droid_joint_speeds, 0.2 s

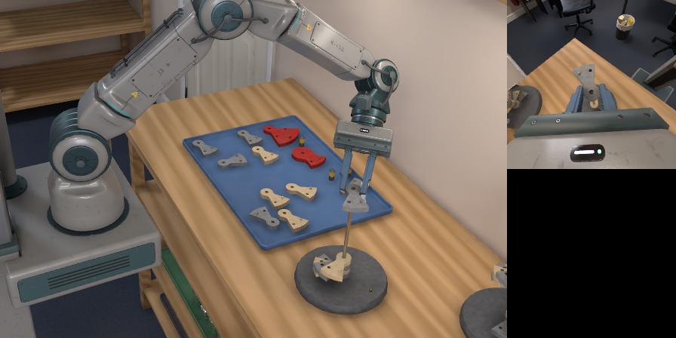R joints 16 40 0 83 -39 83 -48, 515 -274 250, -49 -51 -71, -72 69 0, 30. Torso joints 555. Base. Camera -186 -1152 1024, 40 73 -56, 89 -46 3

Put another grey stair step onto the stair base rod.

[0.00, 0.04, 0.00, 0.03, 0.00, -0.06, 0.04, 0.80, 0.000, 0.000, 0.000, 0.00]
